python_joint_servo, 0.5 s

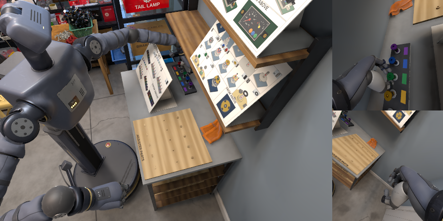R joints 37 77 -19 122 92 -74 -2, 441 -300 352, 0 0 -100, 76 65 0, 11, tips 17 28 107, 17 66 108, 6 43 74, -10 40 66, -21 39 60. L joints 24 70 -34 50 106 -54 -58, 450 651 71, -14 5 -99, -94 31 15, 26, tips 14 -27 124, 24 -66 125, 6 -68 125, -10 -43 56, -22 -42 51. Torso joints 789. Base. Camera 661 -401 1082, -19 55 -81, 95 31 -1
right.servo_j([0.639, 1.344, -0.334, 2.133, 1.609, -1.289, -0.030])
right.gripper.move(0.011)
right.move_thumb(0.017, 0.028, 0.107)
right.move_index(0.017, 0.066, 0.108)
right.move_middle(0.006, 0.043, 0.074)
right.move_ring(-0.010, 0.040, 0.066)
right.move_little(-0.021, 0.039, 0.060)
left.servo_j([0.411, 1.214, -0.588, 0.877, 1.846, -0.938, -1.015])
left.gripper.move(0.026)
left.move_thumb(0.014, -0.027, 0.124)
left.move_index(0.024, -0.066, 0.125)
left.move_middle(0.006, -0.068, 0.125)
left.move_ring(-0.010, -0.043, 0.056)
left.move_little(-0.022, -0.042, 0.051)
torso.move(0.789)
base.move(0.000, 0.000, 0.000)

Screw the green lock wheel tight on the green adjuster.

right.servo_j([0.640, 1.344, -0.333, 2.133, 1.609, -1.291, -0.029])
right.gripper.move(0.012)
right.move_middle(0.006, 0.043, 0.073)
right.move_little(-0.021, 0.039, 0.059)
left.servo_j([0.349, 1.375, -0.776, 1.209, 1.395, -0.619, 0.267])
left.gripper.move(0.029)
left.move_thumb(0.015, -0.025, 0.125)
left.move_index(0.024, -0.069, 0.126)
left.move_middle(0.006, -0.069, 0.125)
left.move_ring(-0.010, -0.041, 0.064)
left.move_little(-0.021, -0.039, 0.058)
